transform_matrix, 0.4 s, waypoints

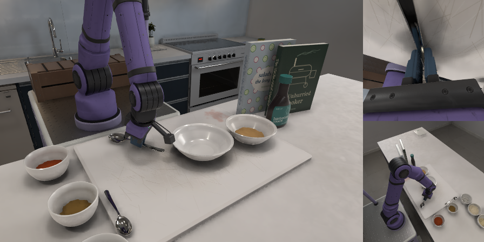R 589 -53 34, -38 -1 -92, 55 -80 -22, 8. Camera 1209 -325 452, -72 51 -46, 57 82 2
matrix: 0.739 0.555 -0.382 0.589 0.597 -0.802 -0.008 -0.053 -0.310 -0.222 -0.924 0.034; gripper: 0.008

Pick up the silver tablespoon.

matrix: 0.833 0.547 -0.081 0.602 0.543 -0.837 -0.075 -0.097 -0.109 0.019 -0.994 0.128; gripper: 0.000
